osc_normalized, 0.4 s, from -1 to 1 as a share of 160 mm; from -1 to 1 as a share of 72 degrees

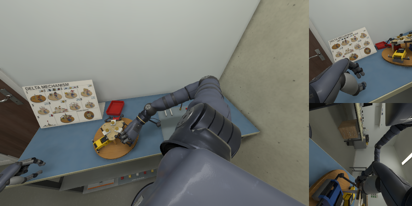R 380 -183 113, 59 44 -68, -45 87 18, 0, tips 14 40 124, 23 47 125, 6 50 125, -10 41 61, -21 40 56. L 611 144 101, -1 -47 -88, -68 65 -34, 16, tips 15 -31 124, 24 -62 125, 6 -63 125, -10 -40 66, -21 -39 59. Base. Head -55 46. Camera 96 -67 666, 40 -57 -72, -82 -57 0

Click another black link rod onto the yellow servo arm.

[-0.020, -0.043, 0.046, -0.005, 0.001, -0.021, 1.00, -0.004, -0.020, 0.002, 0.000, 0.015, 0.003, 0.000, 0.021, 0.004, 0.000, 0.000, 0.000, 0.000, 0.000, 0.000, 0.000, 0.000, 0.000, 0.000, 0.000, 0.000, 0.65, 0.000, 0.000, 0.000, 0.000, 0.000, 0.000, 0.000, 0.000, 0.000, 0.000, 0.000, 0.000, 0.000, 0.000, 0.000, 0.000, 0.000, 0.000, 0.000, 0.000]
